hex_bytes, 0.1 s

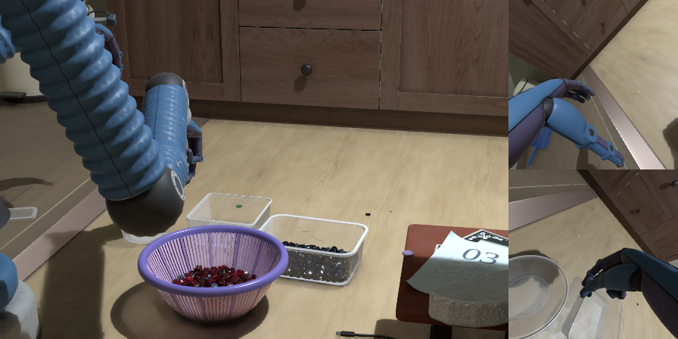R -175 657 1741, -1 100 -4, 29 4 96, 0, tips 14 31 144, 22 47 140, 4 46 141, -9 32 71. L -357 469 1886, 0 100 0, -28 -1 -96, 116, tips 15 27 139, 23 -111 142, 6 -111 142, -11 -112 137. Camera 781, -1 35 94, 100 2 0

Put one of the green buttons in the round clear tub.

8D176580E800800800FFF800800800800800800800800800800800800800800800800800800000800800800800800800800800800800800800
